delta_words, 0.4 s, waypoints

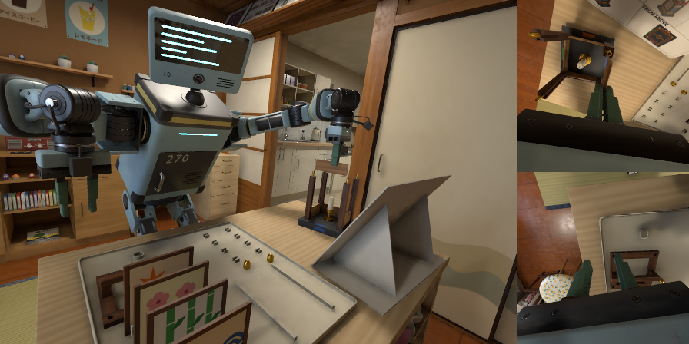R -358 202 466, 0 100 0, 65 0 76, 36. L 276 102 804, 0 100 0, -60 0 -80, 4. Base. Camera 360, 2 19 98, 100 -9 0

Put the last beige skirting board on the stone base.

R right 0 L left 1 down 10 close 4
